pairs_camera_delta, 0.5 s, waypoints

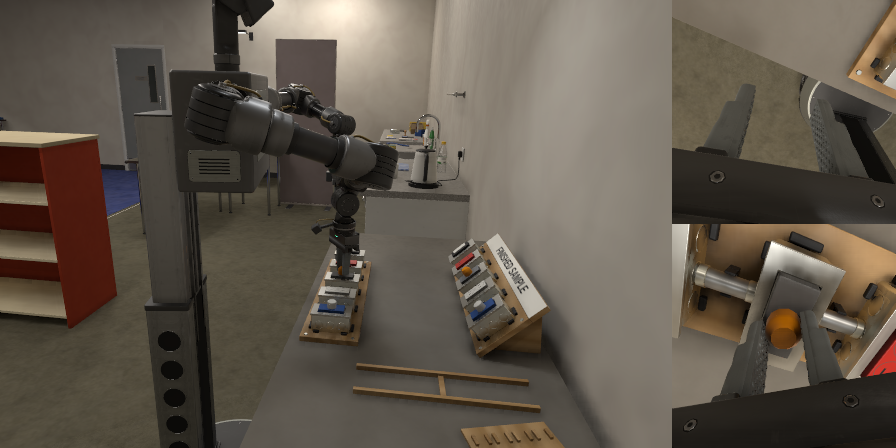R 21 136 1373, -2 96 29, -43 -27 86, 26. L 5 -88 1723, -3 96 29, 5 29 -96, 45. Base. Camera 619, 2 -96 -29

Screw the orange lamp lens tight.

R: position x=+0 y=+0 z=+0 rotation rx=+1.1 ry=-42.9 rz=-12.9 grip=+12 | L: position x=+0 y=+0 z=+0 rotation rx=-0.1 ry=+0.0 rz=+0.0 | base forward=+0 left=+0 turn_left=+0.0
